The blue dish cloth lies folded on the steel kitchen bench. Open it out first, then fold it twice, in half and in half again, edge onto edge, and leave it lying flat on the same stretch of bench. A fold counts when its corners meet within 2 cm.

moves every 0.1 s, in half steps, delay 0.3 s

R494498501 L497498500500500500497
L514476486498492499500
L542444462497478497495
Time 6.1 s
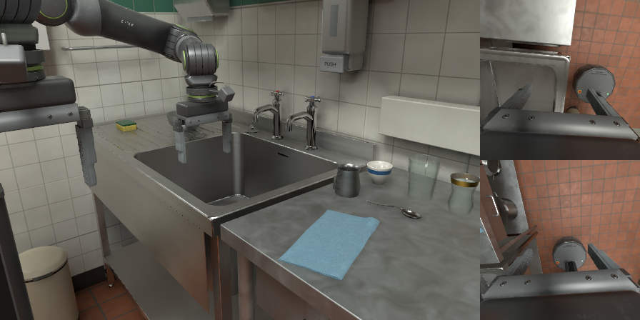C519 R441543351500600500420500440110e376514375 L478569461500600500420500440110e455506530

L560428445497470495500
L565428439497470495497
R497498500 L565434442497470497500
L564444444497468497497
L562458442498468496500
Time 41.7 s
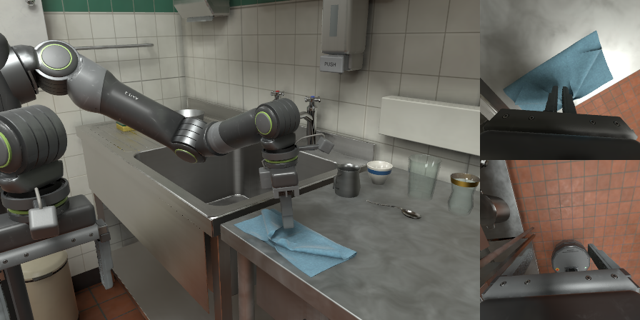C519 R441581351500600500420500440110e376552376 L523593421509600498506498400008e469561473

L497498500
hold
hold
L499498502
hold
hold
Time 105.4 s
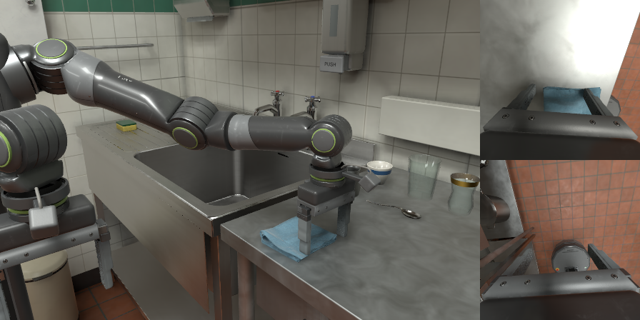C519 R441581351500600500420500440110e376552376 L539600414500600500420500441096e473545449

hold
L495498503
L495490503
L493478502500498500500
L492466504498494499500
L489458507497488495494
L487454513493478492500
L486452514491472492500
L488468508
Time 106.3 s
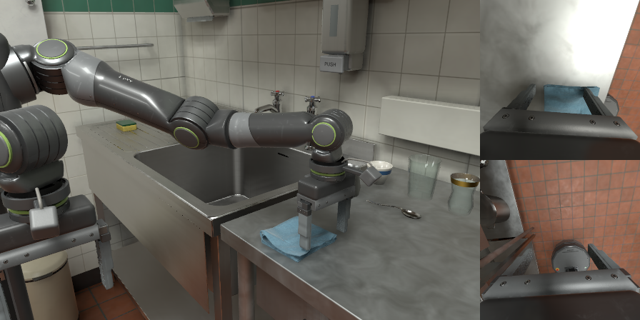C519 R441581351500600500420500440110e376552376 L539597414500600499420499440096e474545450

L493488502498494499500
hold
hold
hold
hold
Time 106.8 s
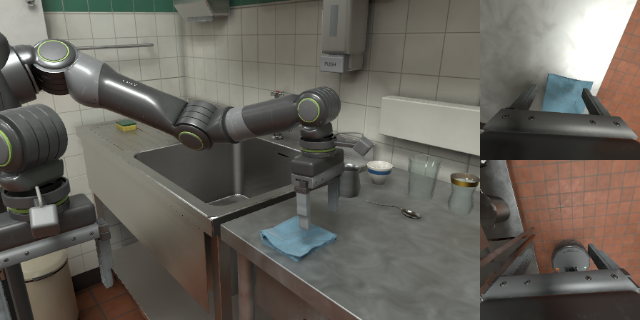C519 R441581351500600500420500440110e376552376 L537588417505600495431500428090e474549459

hold
hold
L473490486496476502500
L447484470490452502500
L435486465487444503500
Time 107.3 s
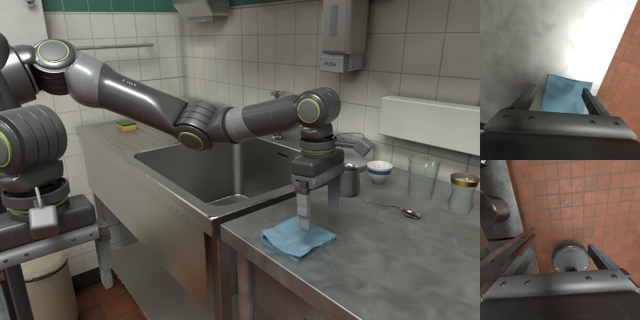C519 R441581351500600500420500440110e376552376 L537588416506600495431500427090e474549459

L434490467486444501500
L434494467486444499500
L432496466485444496500
L430500466485444496500
L427500469485446493500
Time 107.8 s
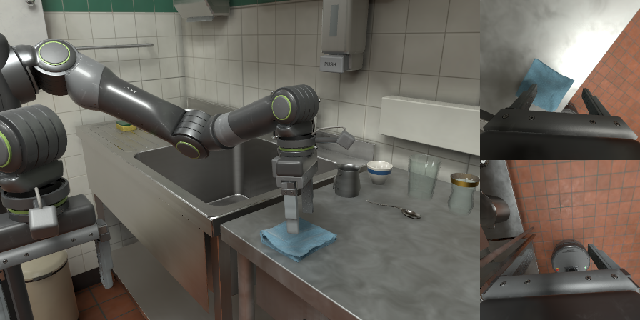C519 R441581351500600500420500440110e376552376 L525585409507599489464492407090e471556464

L424502469488446490500
L429502470489450488500
L454502481492468494500
L483500496
hold
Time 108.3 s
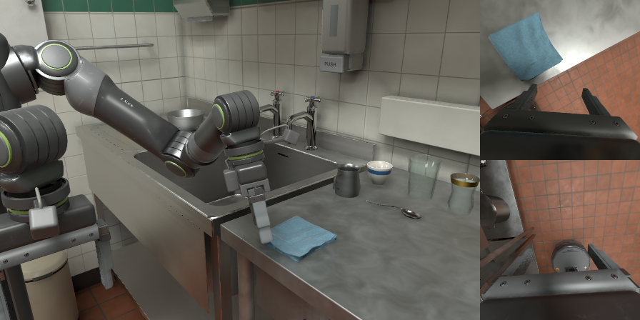C519 R441581351500600500420500440110e376552376 L507586400522596483514480403090e463569465

hold
hold
hold
L497496497
L497498497
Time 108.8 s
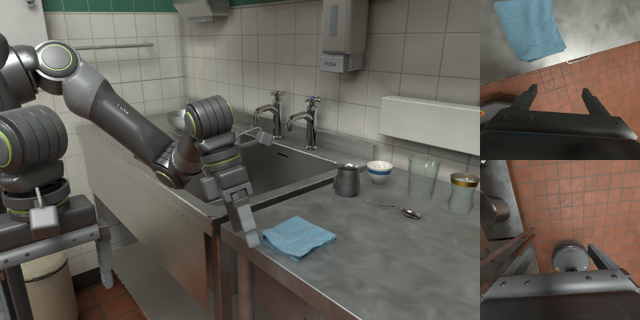C519 R441581351500600500420500440110e376552376 L501586398527595483527476407090e459574463

hold
hold
hold
L517502501513490484500
L534506502527480470500
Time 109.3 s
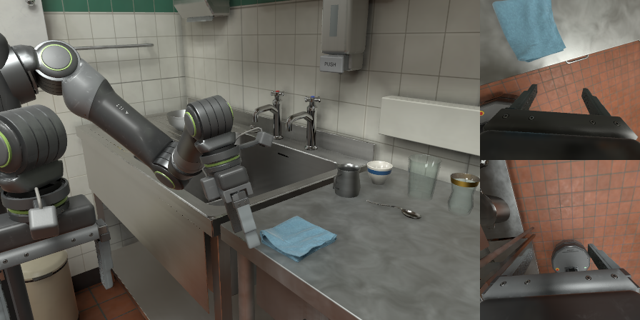C519 R441581351500600500420500440110e376552376 L501586398527595483527476407090e459574462

L537508499533476465500
L536510501535474467500
L536512503535472467500
L537514505535470467500
L536516503535470467500
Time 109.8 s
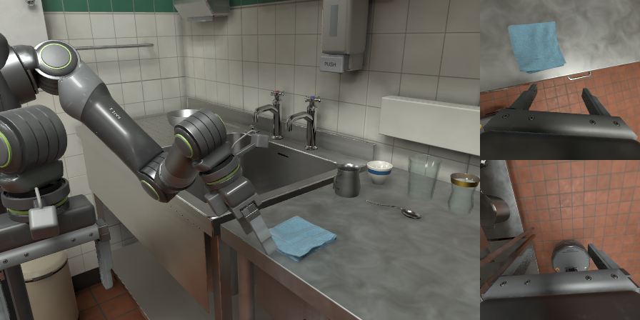C519 R441581350500600500420500440110e376552376 L508588398546589506536488408090e454577452

L532514502532472470500
L517508501521482481500
L503500500
hold
hold
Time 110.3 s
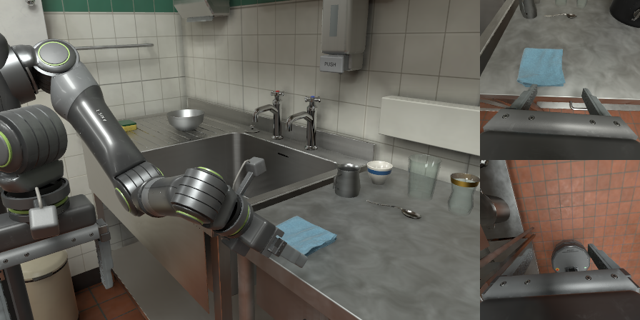C519 R441581351500600500420500440110e376552376 L518593398561566545558502419090e446576434

hold
hold
L497500500
L499500502
hold
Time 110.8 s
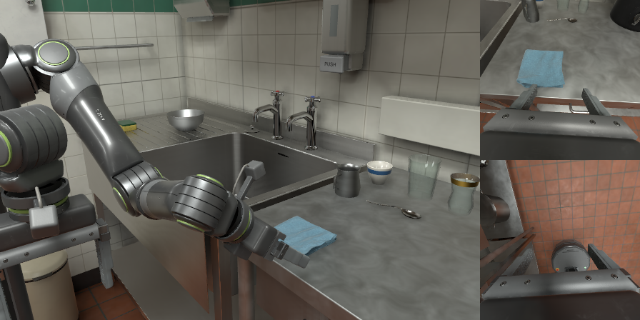C519 R441581351500600500420500440110e376552376 L519593398561565546559502419090e445575432

hold
hold
L497490516482504519495
L497484529463506537492
L501482534458506543500
L498488532461502545500
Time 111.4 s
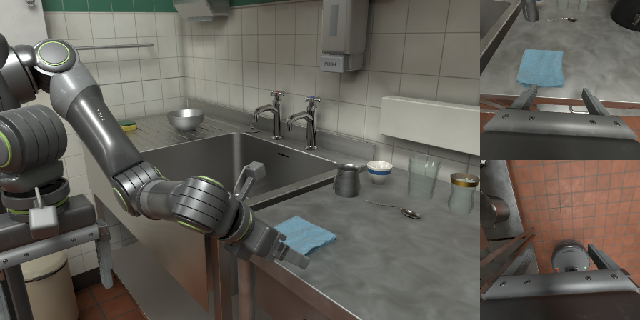C519 R441581351500600500420500440110e376552376 L519593398561565546559502419090e445575432

L496496530461498551500
L494502529465496556500
L494504526471496551500
L494508521477498541500
L496516512487498523500
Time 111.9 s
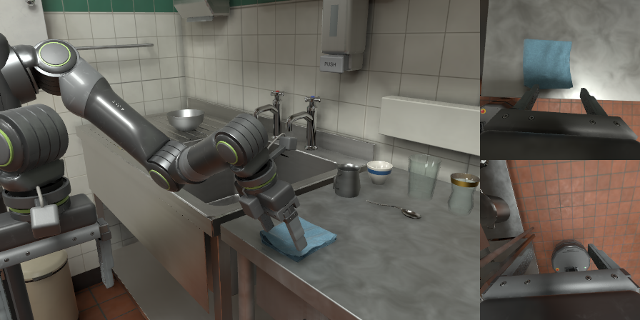C519 R441581351500600500420500440110e376552376 L519591405535592519557496418082e462568451

L496524505
L493524502
L491518505
L492512507
L495510506
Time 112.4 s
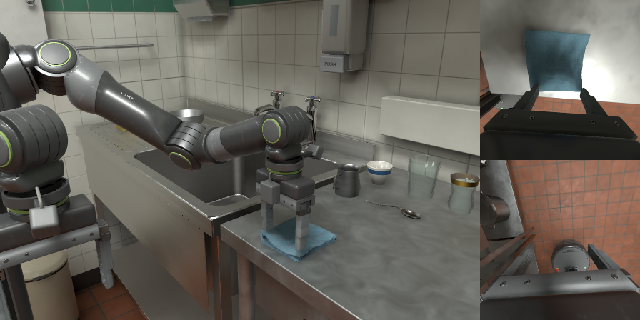C519 R441581351500600500420500440110e376552376 L519595411500600500560500420082e468561460

L496508505
L496508502
hold
L496500502
L497490500
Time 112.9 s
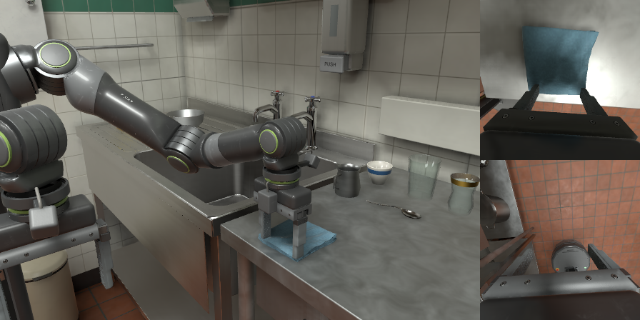C519 R441581351500600500420500440110e376552376 L518600412500600500560500420082e467564462

L497476500501500498500
L494462498506500489500
L492458494514500480504
L491468485520502470500
L495480478524502461508
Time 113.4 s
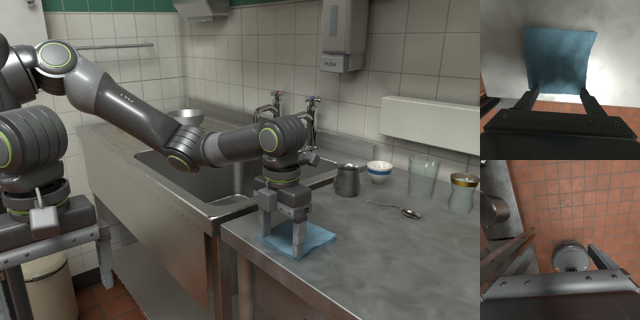C519 R441581351499600500420500440110e376552376 L518598412501600500560500420082e467563462

L496488473528504453500
L496490471530504450500
L493496474532502454500
L492502475533500460500
L493508477533496465500
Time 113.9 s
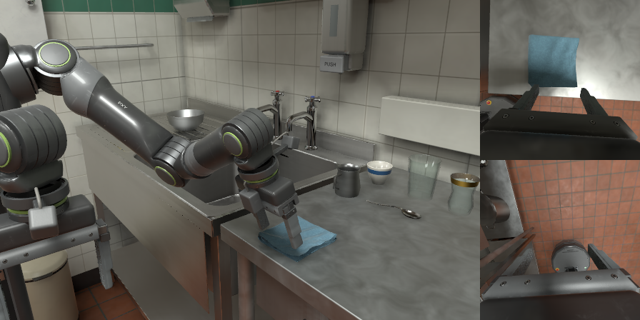C519 R441581351500600500420500440110e376552376 L517591407531593518558497418089e460569451

L492510478532492470500
L493504487521494481500
hold
hold
L497498503
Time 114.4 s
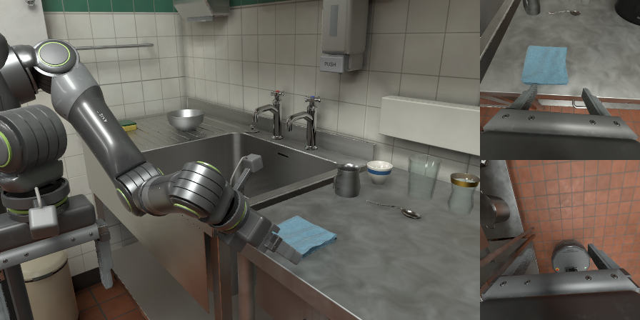C519 R441581351500600500420500440110e376552376 L516592400558570541558500418090e444577434

L502496504501498498508
L527488524504486488500
L555480547508472478514
L570484560513464472500
L570494560518464471500
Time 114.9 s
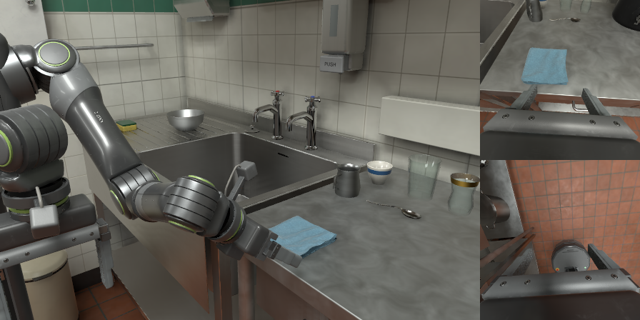C519 R441581351500600500420500440110e376552376 L516593399561564547560502420090e443577433

L543496540514478480500
L511494514
hold
hold
L496498502500500500500
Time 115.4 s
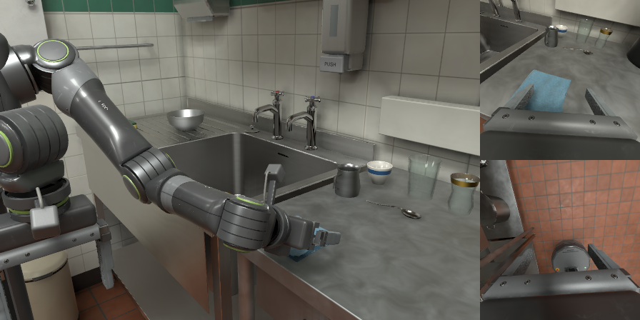C519 R441581351500600500420500440110e376552376 L531591412557545569579496438104e452567430

hold
hold
hold
hold
hold
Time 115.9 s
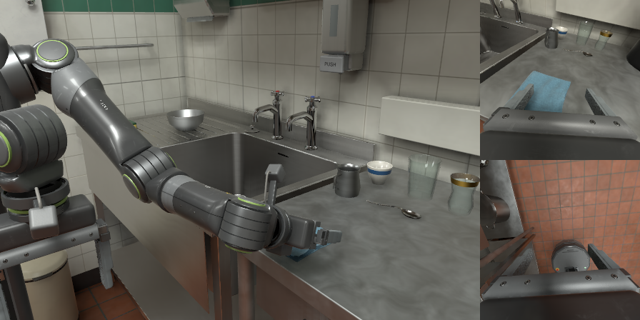C519 R441581351500600500420500440110e376552376 L532590412557543570579495439104e452566430

hold
L493496502
hold
hold
hold
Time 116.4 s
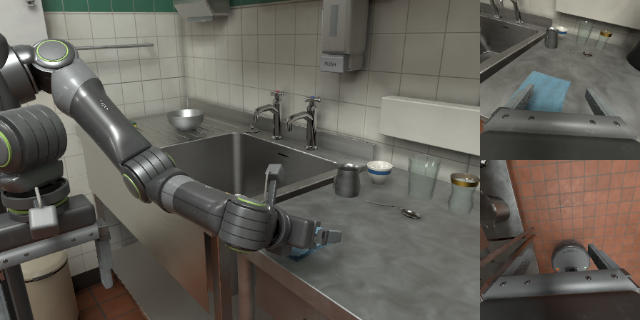C519 R441581351500600500420500440110e376552376 L532590412557543570579494439104e452566430

L470482486489510507500
L444468470479520516500
L437464467475524521500
L441464468474524523500
L449470474468524523500
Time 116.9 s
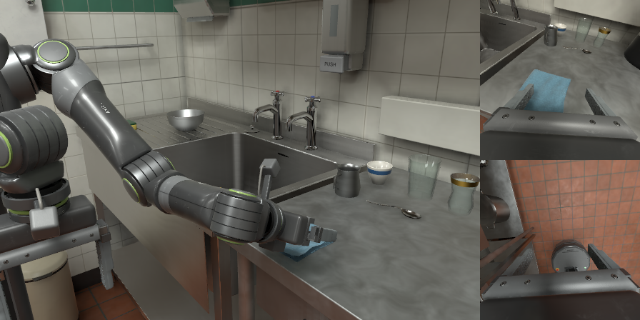C519 R441581351500600500420500440110e376552376 L530589411558547567577494437104e451569431

L460474480461526523500
L467478486454530519500
L472478487446532516500
L470478489446528516500
L470476489451522519500
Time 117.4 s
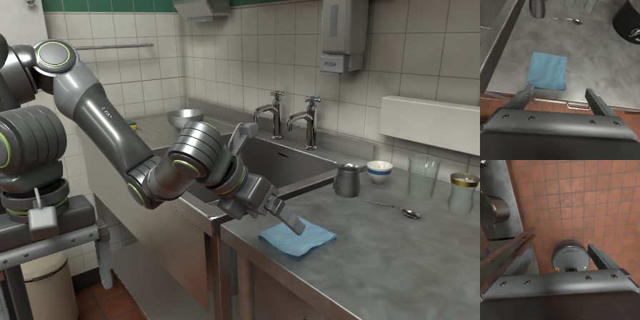C519 R441581351500600500420500440110e376552376 L515580402558576529559485421104e451575440

L469474488461518525500
L466472488473514530500
L466470488482512532500
L468466489486512533500
L477474494493508525500
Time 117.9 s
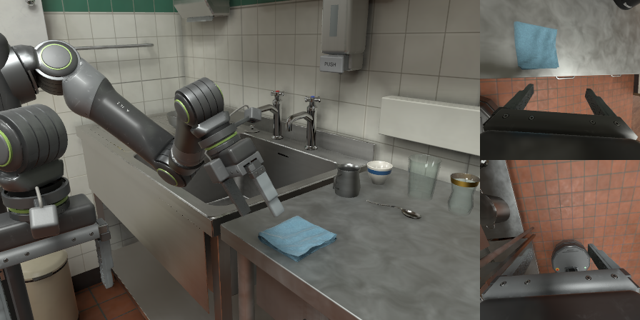C519 R441581351500600500420500440110e376552376 L507575399544588482547461421104e461572461

L488488498
hold
hold
hold
hold
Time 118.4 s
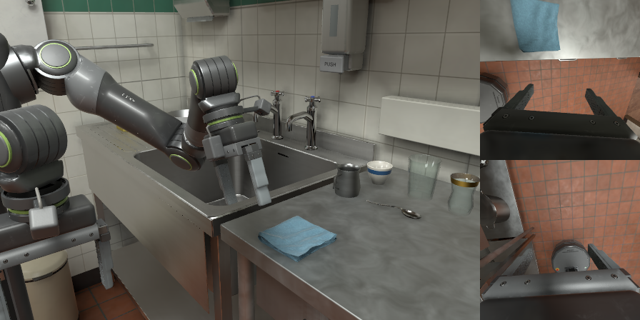C519 R441581351500600500420500440110e376552376 L502569397524593473549464421104e468563465

hold
hold
hold
L497498500
hold
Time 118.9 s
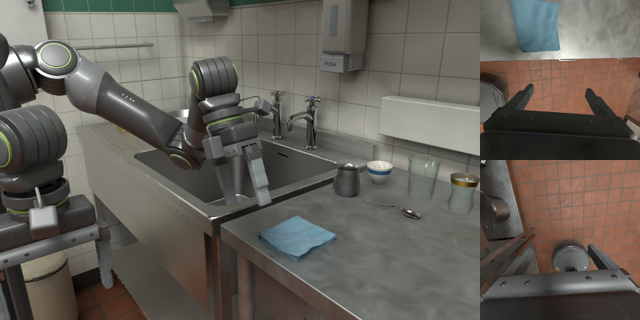C519 R441581351500600500420500440110e376552376 L502569397524593473549464421104e468563465

hold
hold
hold
hold
hold
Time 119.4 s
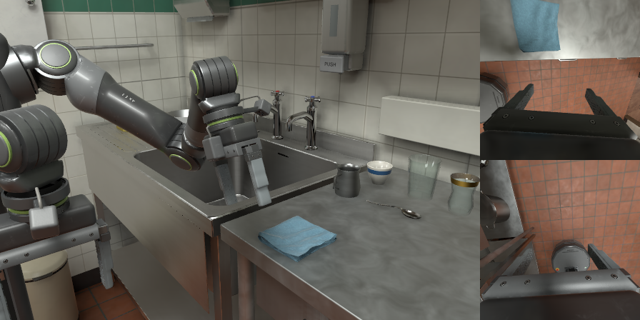C519 R441581351500600500420500440110e376552376 L502569397524593473549464421104e467563465

done
